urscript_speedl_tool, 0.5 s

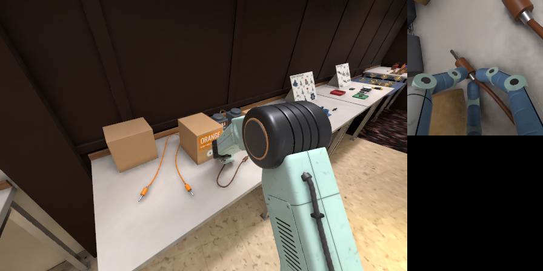R 128 550 626, 23 72 66, -24 70 -68, 13, tips 0 -21 147, 11 3 146, -11 3 146. Base. Camera 564, 0 55 83, 100 0 0

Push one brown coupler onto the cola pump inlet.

speedl(in_tool([0.001, 0.005, 0.005, 0.00, 0.00, 0.00]), a=5)
rq_move(255)
set_thumb([0.000, 0.011, -0.004])
set_index([-0.015, -0.009, -0.008])
set_middle([0.016, -0.009, -0.008])
set_base([0.000, 0.000, 0.000])
